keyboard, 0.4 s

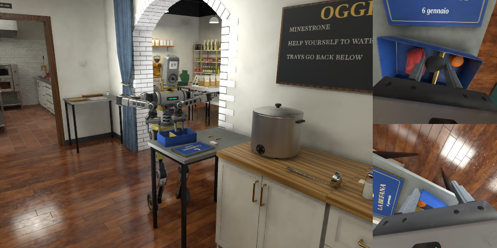R -256 595 2008, 1 100 0, -98 1 18, 79. L -59 615 2146, 3 100 -4, -89 1 -46, 47. Base. Camera 743, 0 25 97, 100 0 0

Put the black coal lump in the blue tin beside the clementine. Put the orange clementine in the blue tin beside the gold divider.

R> a18 r4 s17 e13 L> a72 f11 w9 x5
